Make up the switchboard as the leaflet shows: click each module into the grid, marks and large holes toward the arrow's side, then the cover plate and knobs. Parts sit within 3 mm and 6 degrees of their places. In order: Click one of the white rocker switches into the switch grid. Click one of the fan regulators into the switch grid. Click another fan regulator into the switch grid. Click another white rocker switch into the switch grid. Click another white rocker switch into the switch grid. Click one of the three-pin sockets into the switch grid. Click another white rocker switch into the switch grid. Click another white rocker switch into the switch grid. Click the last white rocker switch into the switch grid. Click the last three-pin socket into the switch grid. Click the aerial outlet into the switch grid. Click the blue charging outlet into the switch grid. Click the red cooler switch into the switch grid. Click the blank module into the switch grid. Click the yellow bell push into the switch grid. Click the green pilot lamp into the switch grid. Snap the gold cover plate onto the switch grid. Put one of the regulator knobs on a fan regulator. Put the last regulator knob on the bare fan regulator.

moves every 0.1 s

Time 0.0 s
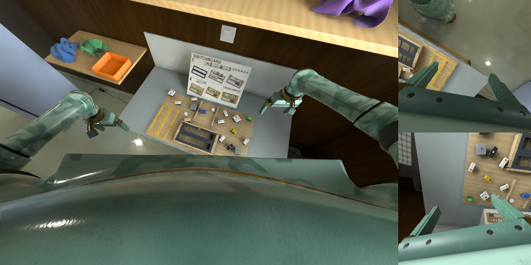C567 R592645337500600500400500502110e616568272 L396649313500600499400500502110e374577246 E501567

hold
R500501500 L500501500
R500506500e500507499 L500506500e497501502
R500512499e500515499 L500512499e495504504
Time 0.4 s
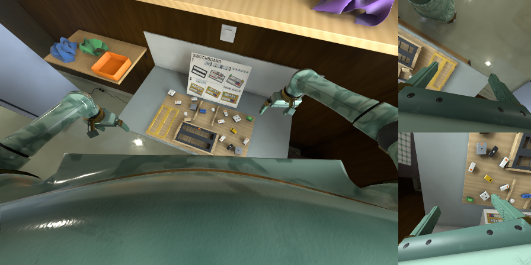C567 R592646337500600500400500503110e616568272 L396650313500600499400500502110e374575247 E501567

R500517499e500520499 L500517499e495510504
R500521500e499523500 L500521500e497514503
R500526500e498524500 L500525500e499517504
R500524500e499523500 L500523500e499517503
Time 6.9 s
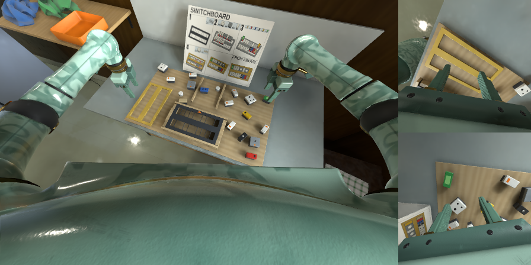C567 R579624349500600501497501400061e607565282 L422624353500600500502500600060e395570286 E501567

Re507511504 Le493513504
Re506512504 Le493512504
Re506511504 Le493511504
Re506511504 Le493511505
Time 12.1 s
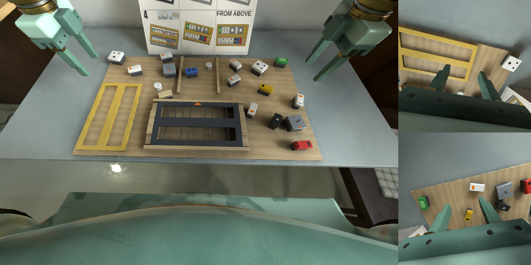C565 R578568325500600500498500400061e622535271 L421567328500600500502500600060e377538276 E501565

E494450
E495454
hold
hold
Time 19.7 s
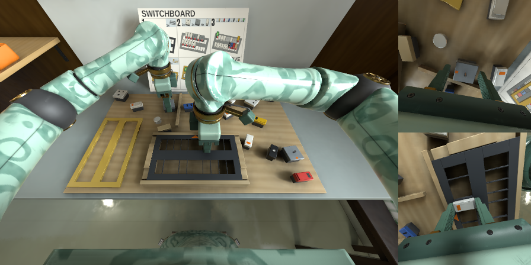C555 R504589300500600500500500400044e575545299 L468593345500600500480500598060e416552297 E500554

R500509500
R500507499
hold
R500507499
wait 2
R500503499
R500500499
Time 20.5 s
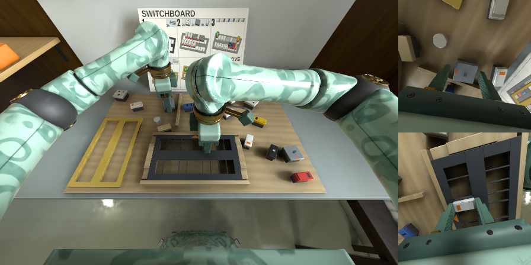C555 R504590300500600500500500400044e575545299 L468593345500600500480500598060e417552297 E500554

R500499499
R500499499500500500515 L500499499501499500475
R500499499500500500510 L500499499
R500498500 L500498499500500500500
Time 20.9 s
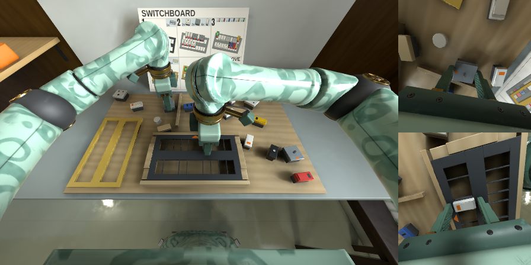C555 R504590299500600500500500400054e575545299 L468593345500600500479499598044e416552296 E500554

R505493499e504499499 L501492498500503500500
R513488498500499500500 L503484496500507500500
R526486496500497500500 L508480491500516500500
R539486495500496500506 L512480487500525500500
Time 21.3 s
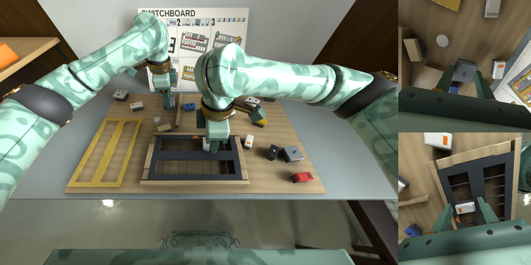C555 R510586299500600500502500400054e581543298 L469587344500600500492500600044e416549297 E500554

R551489494500496500500 L515483485500531500500e506498502
R557492493499495500500 L516486483500534500500e507501502
R561495493499495499500 L517489481500536501500e507498502
R562497493500495499500 L517491481500537501500e506494503
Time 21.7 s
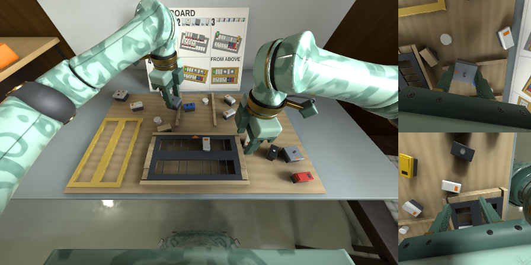C555 R534582296499600500509500400060e604542287 L476581336500600501542499591044e419548298 E500554

R561498492500495499500 L516493482499537500500e505491503
R560500492499494499500 L517494482499537500500e506494502
R553502494499495499500 L517494482500536500500e507496502
R546504494499496500500 L516496481500536500500e507498502
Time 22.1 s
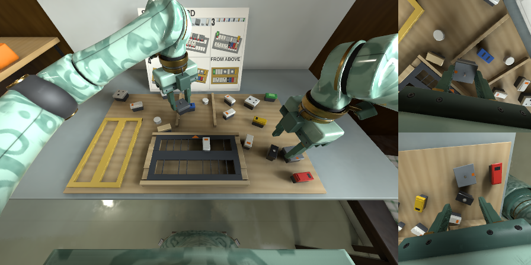C555 R559582294499600500516500401060e624543266 L484578329500600500584500554044e421545299 E500554

R532505496500497500500 L516497482500536500500e507496502
R520505497500498499500 L516498482500536500500e509496502
R510503498 L516498482500536500500e509497502
R504501499 L516498481500536500500e510499502
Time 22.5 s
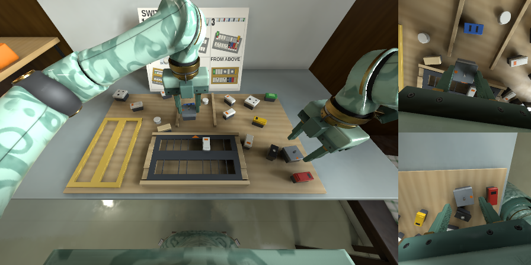C555 R569584292500600500520500402060e630543256 L491577321500600500600500502044e425544300 E500554

L517499481500536500500e511498502
L517500482500537500500e512500501
L517500482500537500500e513500501
L516500482500536500500e513503501
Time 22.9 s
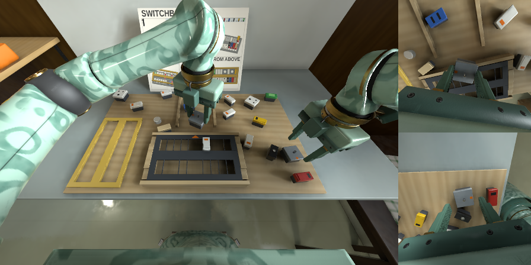C555 R569584292500600500520500402060e630543256 L498577313500600500586500448044e430543300 E500554

L516501482500536500500e514502501
L516502482500536500500e513500501
L517502481500536500500e514501500
L516503482500535500500e515503500
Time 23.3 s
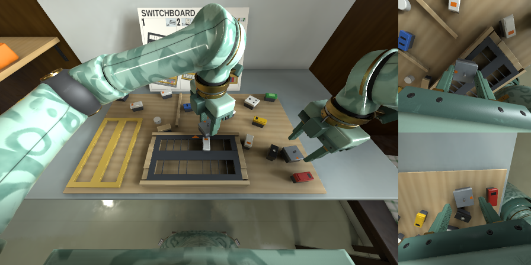C555 R569584292500600500520500402060e630543256 L506578305500600501546501411044e436544301 E500554

L514505484500532500500e513504499
L512506487499527500500
L509506490499520500500
L505506493500512500500
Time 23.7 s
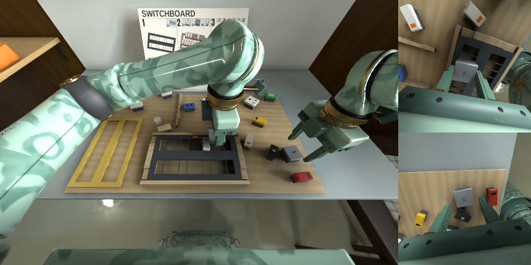C555 R569584292500600500520500402060e630544256 L511581300500600500506500400044e442547300 E500554

hold
L501500499
L500499500500500500500
hold
R500500500 L500500499
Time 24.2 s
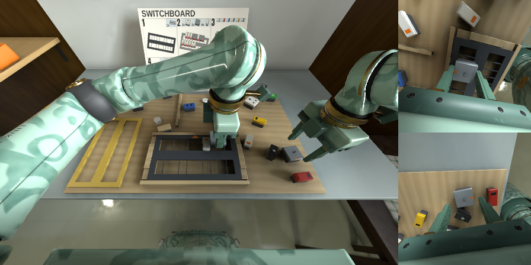C555 R569584292500600500520500402060e630544256 L512582299500600500501500400044e443548300 E500554

R500503500500501500500 L501502499
R500507500500502500500 L501504499500501500500
R501510499500503500500 L501506500
R501512499 L501508500
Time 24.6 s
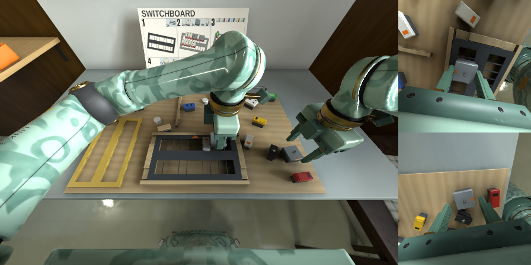C555 R569587293500600500517500401060e630545255 L512584299500600500500500400044e443550300 E500554

R500512499 L500510500
R500510500 L500510499
R500506500 L500510499
R500503499 L500509499
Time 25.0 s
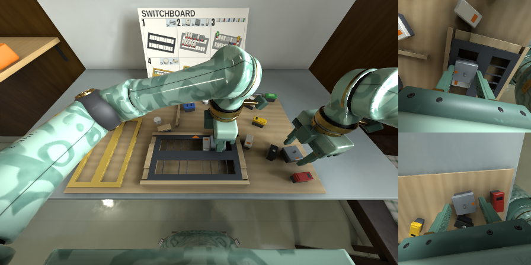C555 R570592293500600500516500401060e630547254 L512588299500600500500500400044e443554299 E500554

R500501499 L500508500
L500507500
L500506499
R500500500 L500506499
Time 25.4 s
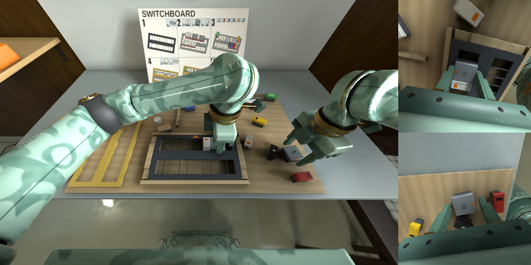C555 R570592293500600500516500401060e630547254 L512591299500600500500500400044e443556299 E500554

L500507499
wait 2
L500503499
L500499499
hold
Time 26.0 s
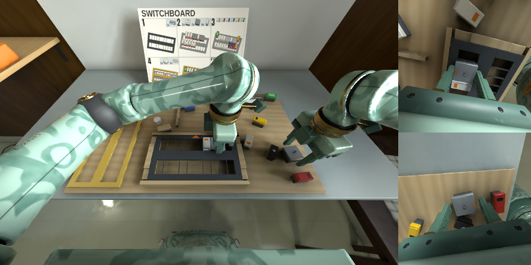C555 R570592292500600500516500401060e630547254 L512590299500600500500500400044e443556298 E500554

R500499499501501500475 L500499499501500500514
L500499499501500500510
R500499500500500500500
hold
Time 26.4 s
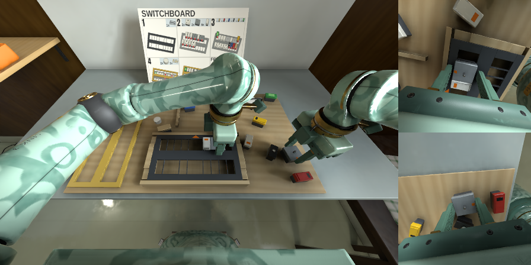C555 R570592293500600500516500401044e630547254 L512590299500600500500500400054e443556298 E500554

R499498500 L499498500
R499492499500499500500 L498491502500498500500
R497483500500496500500 L495484506500495500500
R490474501500489500500 L487480516500486500500
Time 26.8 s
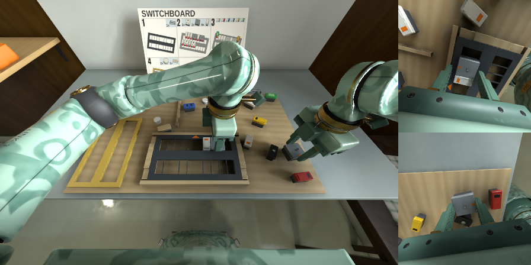C555 R568587293500600500521500402044e629546255 L511586301500600500506500400054e442552299 E500554

R483469501500481500500 L479480527500476499506e480481504
R476472502500473500500 L472484536500469499500e475484503
R471478503500467500500 L468489540500465500500e474485501
R469484503500464500500 L467493542500463500500
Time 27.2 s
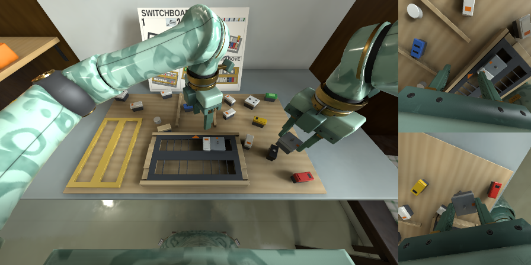C555 R557575294500600500560500420044e623542267 L498579317500600500552500415060e432544300 E500554

R468488502500463500500e476490531 L467495543500462500500
R468492502500464500500e476489528 L467499542500463500500
R468494503500465500500e476491526 L468500541500464500500
R468496503500464501500e475493524 L467502542501463500500
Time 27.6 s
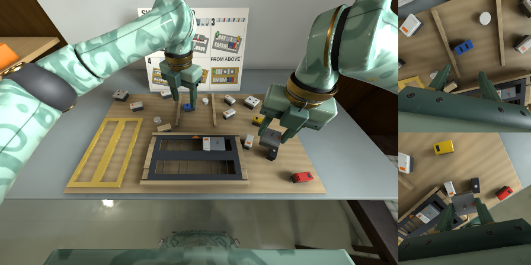C555 R543572295501600500594499465044e612538280 L484579336500600499590499457060e424540300 E500554

R469497502500464501500e474497522 L467503543501463500500
R469498502500465501500e472501521 L468504542501464500500
R468500502500464501500e471502520 L468505541501464500500
R468502502500463501500e471502518 L471507537501467500500
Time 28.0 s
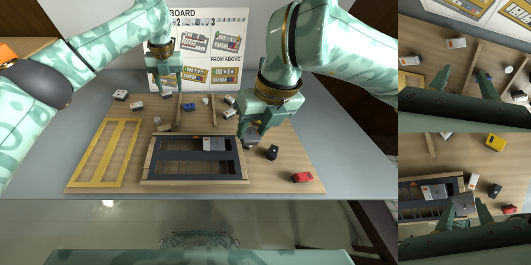C555 R529572296500600500598500520044e600537290 L469581354501600499599499511060e423539299 E500554

R468502503500463501500e470503516 L476507532501472501500
R469502503500464501500e470504514 L483507523501480501500
R469503502500464501500e469507513 L490506514501488500500
R469505502501464501500e469508511 L495504506501494500500
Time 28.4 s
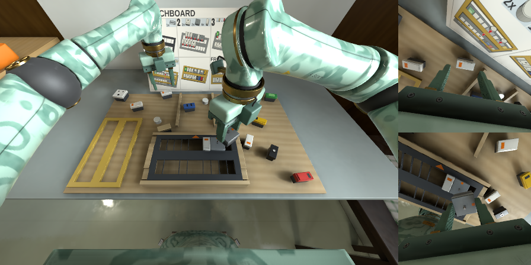C555 R515574298500600499573500569044e586538296 L462584363501600500593500538060e427538300 E500554

R468506503501464501500e469508510
R468507502500464500500e469507508
R470508502500465500500e470510506
R473508502500469501500e474511504
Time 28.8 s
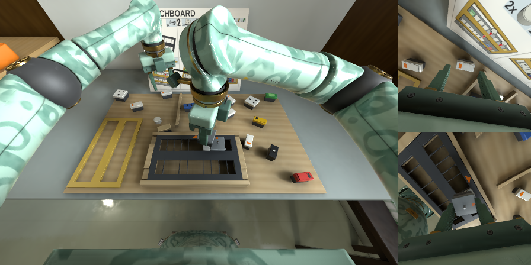C555 R502577299501600500527500596044e572542300 L462585363500600500592500538060e427538300 E500554

R477509502500473501500e478512502 L501500500
R483509502501480501500e484513501
R490508501501488501500
R495505500500495501500
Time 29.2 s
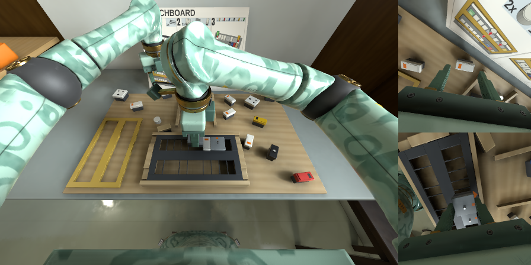C555 R495581299500600500501500600044e564546300 L462584363500600500592500538060e427538300 E500554

hold
hold
hold
R501501500 L500503499
R501504500 L501507500
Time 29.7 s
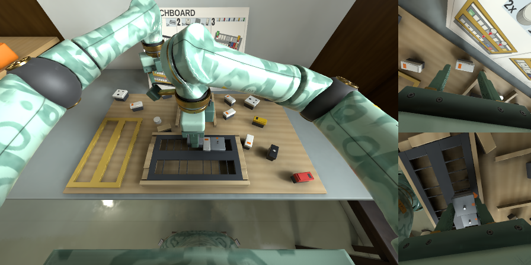C555 R495581299500600500501500600044e564548300 L462585363500600500592500538060e427539300 E500554

R501507499 L501510500
R501509499 L501512500
R500510499 L500512499
R500510499 L500510499
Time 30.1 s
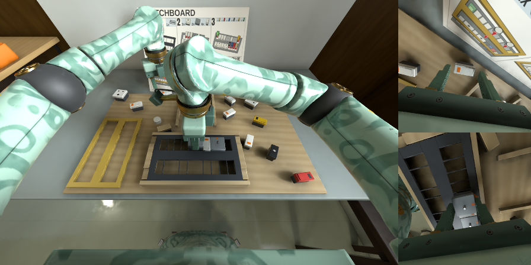C555 R495585299500600500501500600044e564551300 L463590363500600500593500538060e428541300 E500554

R500509499 L500507500
R500509500 L500504500
R500508500
R500507499
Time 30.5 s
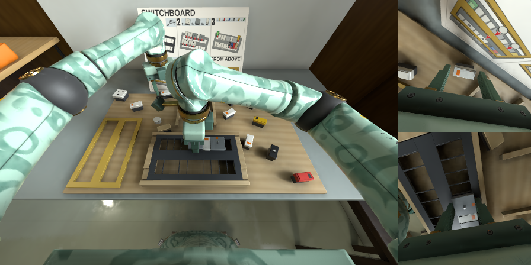C555 R495589299500600500501500600044e565555299 L463592364500600500592500538060e428543300 E500554

R500505499
R500506500
hold
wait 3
L500500501
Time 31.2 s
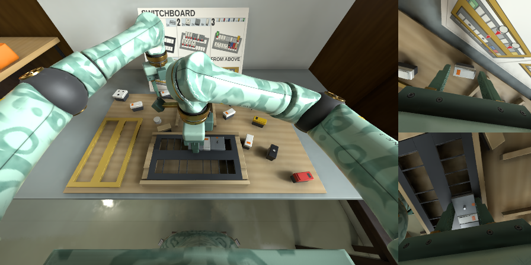C555 R495590300500600501501499600044e565555299 L463592364500600500592500538060e428543300 E500554

hold
hold
hold
R500503500
R500500499
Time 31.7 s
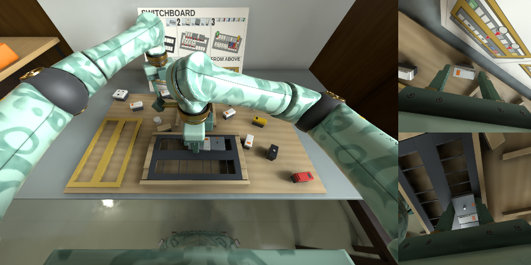C555 R495589299500600500501500600044e565555299 L463593364500600500592500538060e428543300 E500554

R500499499
R500499499499500500514 L500499499500500500475
R500499500499500500510 L500499499
hold
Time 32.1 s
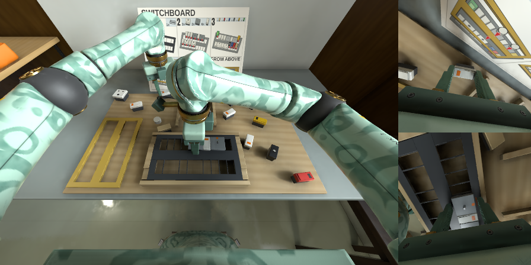C555 R495589299500600499501501600054e565555299 L463592364500600500592500538044e428543300 E500554

hold
R501499499 L500498498
R503494499 L500493494500503500500
R508488500500502500500 L501487488500508500500
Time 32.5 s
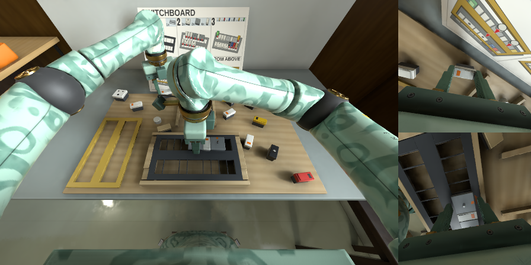C555 R496588299500600499501501600054e565554299 L463591362500600500594500535044e427542300 E500554

R519485501500505500500 L503485475500516500500
R531485502501508500503 L503485463500524501500
R542488503500511499500e541489493 L504487453499531501500
R550491504500512499500e548493487 L505489447498536500500
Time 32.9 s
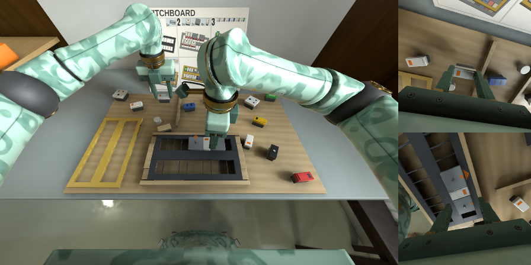C555 R511582301500600500515500599057e578548298 L464585346500600502600500496044e414543297 E500554

R553496504500513500500 L505492445498537500500
R553499504500513500500 L505494444498537500500
R547501504499511499500 L505495444498537501500
R538503503499509499500 L504495444499538501500
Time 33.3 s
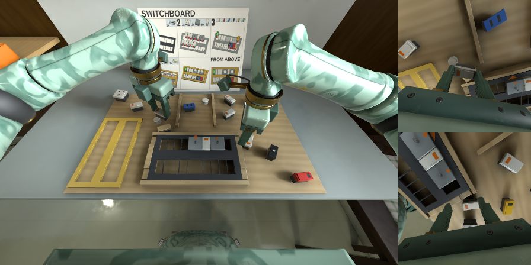C555 R532582303499600500532500595057e599547289 L467582322500600501582501443044e403544292 E500554

R526505502500507499500 L504496445499537500500
R517506501500505499500 L505497444498537500500
R508504500 L505499445498537501500
L505500446499536501500
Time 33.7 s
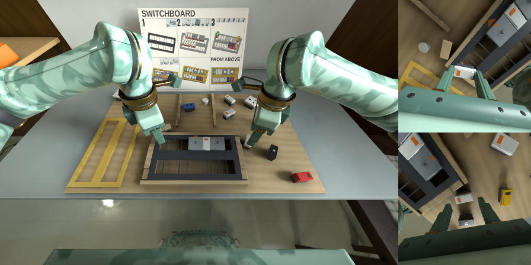C555 R539584304500600500537500593057e606549285 L469581298500600501540501408044e399545290 E500554

L504500451499533500500
L503500458499529500500
L503502470498521500500
L503503480499513501500
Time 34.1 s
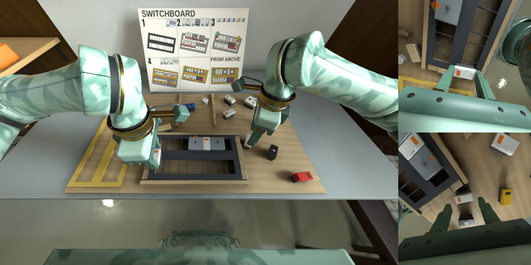C555 R539584304500600500537500593057e606549285 L470582283500600500503500400044e400546291 E500554

L501501489499506500500
hold
hold
hold
hold
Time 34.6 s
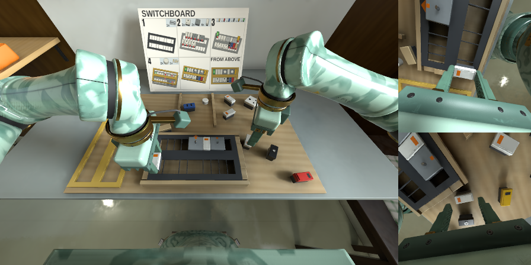C555 R539584304500600500537500593057e606549285 L470582281500600500500500400044e401546291 E500554

hold
L500500499
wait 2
R499503500500500500497 L501501499500501500500
R498507500500501500500 L501504499
R498510500 L501507500
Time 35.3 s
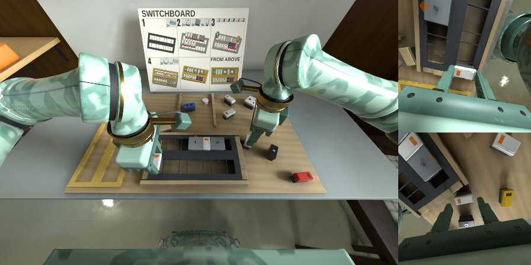C555 R538586304500600500538500593054e605550285 L470583281500600500499500400044e401547291 E500554

R499512499 L501508500e502511500
R499511499 L501509500e502512499
R499510499500501500500 L500510500e501511498
R500506500 L500509499e500510497
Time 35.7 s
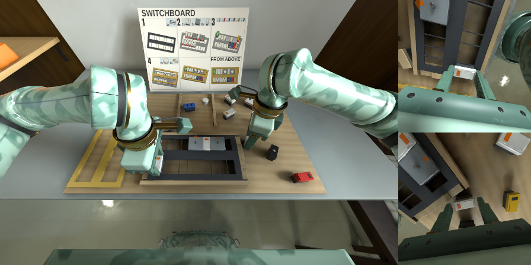C555 R538590304500600500539500592054e605554284 L471587281500600500499500400044e402551290 E500554

R500504499 L501510499
L501509499
R500500500 L501508499500500500500
L501507499
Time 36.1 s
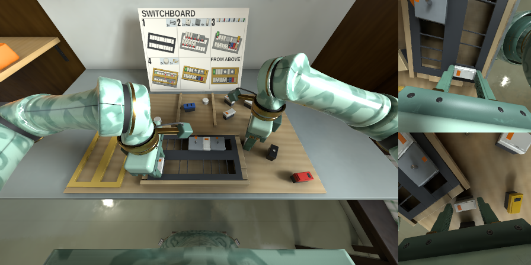C555 R538592304500600500539500592054e605555284 L471590281500600500499500400044e402555290 E500554

L501506500
hold
hold
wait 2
L501502499
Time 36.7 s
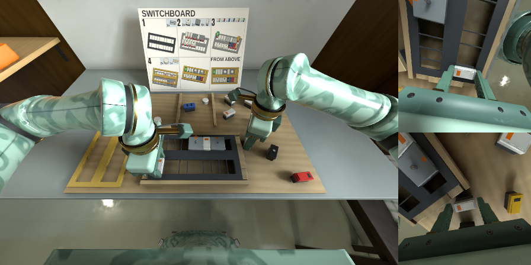C555 R538592304500600500539500592054e605555284 L471590281500600499499499400044e402555290 E500554

L501500499
hold
R500499499500500500481 L501499500501500500514
L501499500501500500510
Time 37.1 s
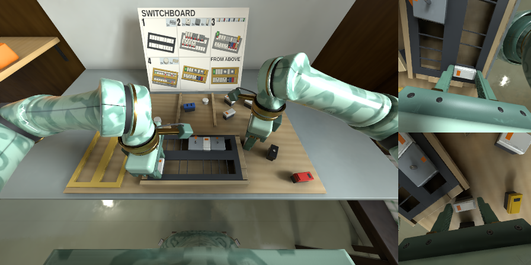C555 R538592304500600500539500592053e605554284 L471590281500600500499500400058e402555290 E500554

hold
hold
R500498499 L499499500
R499492499501501500500 L497493503500496500500
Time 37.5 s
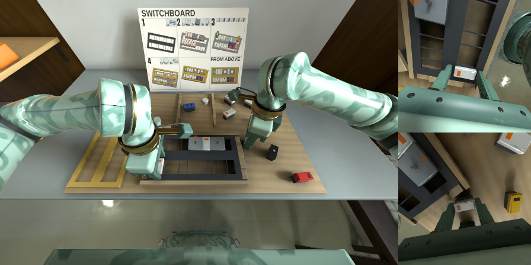C555 R538591304500600500539500592044e605554284 L470590281500600500500500400054e402555290 E500554

R497483499501504500500 L494487508500491500500
R492475499500513500500 L488485517500482499500
R486471499500523500500 L482485526500473499506
R480475498500530500500 L477488531500466500500
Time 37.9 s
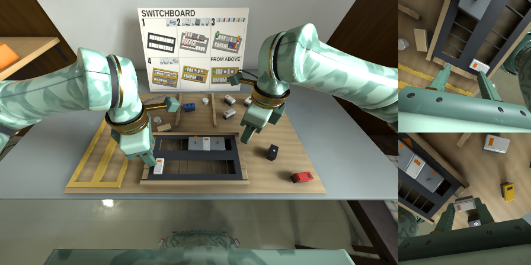C555 R533580303500600501561499579044e603544288 L464584290500600500532500405060e395548287 E500554

R477479498500535500500e482472513 L475490534500463500500
R477484498500536500500 L475492536500462500500
R477488497500536500500 L475493537500462500500
R477492497500536500500 L475495535501462500500e489494492
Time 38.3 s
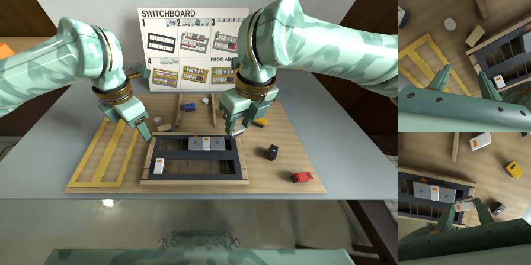C555 R523574303501600500593499536044e594532293 L453581306501600499579499439060e387542282 E500554

R476493498500537501500 L474496536501462501500
R476495498500537501500 L474497536500462501500
R477496497500537500500 L475497536501462500500
R477497497501537500500 L475498536501462500500
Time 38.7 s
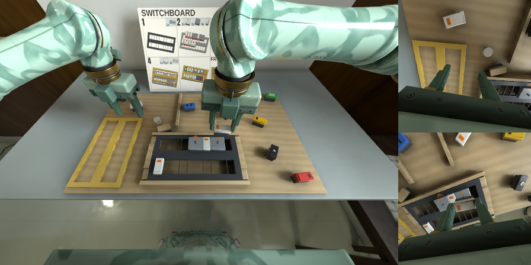C555 R512572301500600500598500480044e585522295 L442579322501600500600499493060e384539280 E500554

R476498498501537500500 L475499536501462500500
R477500498500537500500 L475500537501461500500
R477501497500536500500 L475500536500462501500
R477502497501537501500 L475501536500462501500
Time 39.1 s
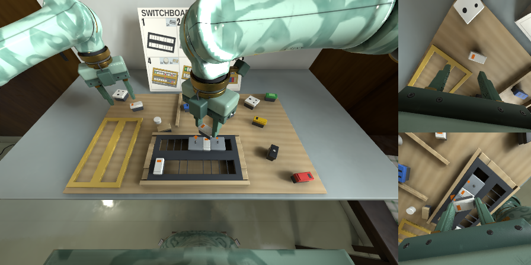C555 R502572300501600500572499431044e575514296 L430579338500600499587500550060e386536281 E500554

R477503498501537501500 L476502536501462500500
R477505498500536500500 L476503537501462500500
R477507497500536500500 L476504536501463501500
R479509498501532501500 L478505532501466501500
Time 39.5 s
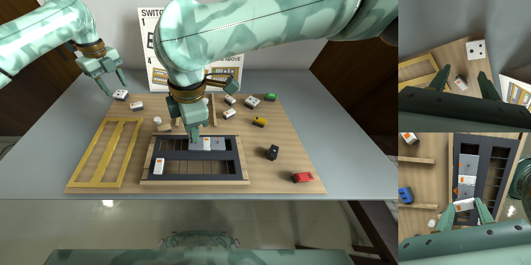C555 R492575300501600500525500403044e564508296 L419581354501600499546501589060e392535286 E500554

R482510498501527501500 L482506528501471501500
R488512498500519501500 L487508520501479501500
R494511499500511500500 L493508512501487501500
R497507499500505500500 L497505506
